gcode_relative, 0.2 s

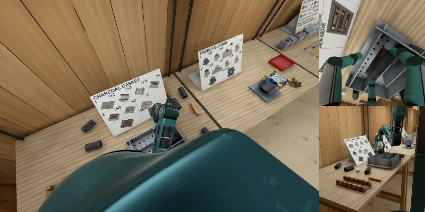R 314 -263 134, 0 1 -100, -97 23 1, 82, tips 0 -35 152, 49 28 153, -49 28 153. Base. Camera 80 -46 850, 38 -35 -86, -67 -74 0

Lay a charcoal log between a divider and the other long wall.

G91 G1 X-1.2 Y-1.5 Z-5.4 A0.0 B0.0 C0.5 S67.0
